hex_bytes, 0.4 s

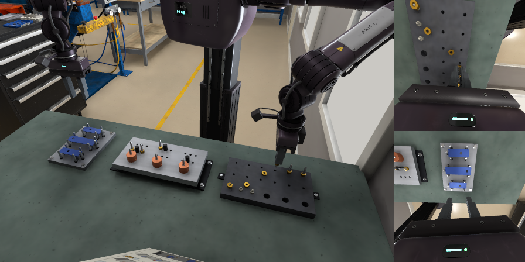R -388 387 696, 0 100 0, -99 0 16, 34. L 241 497 506, 0 100 0, 27 0 96, 5. Base. Camera 571, 0 61 79, 100 0 0

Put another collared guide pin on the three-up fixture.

800800800800800800B038AD7F7662800800800FFF800800800
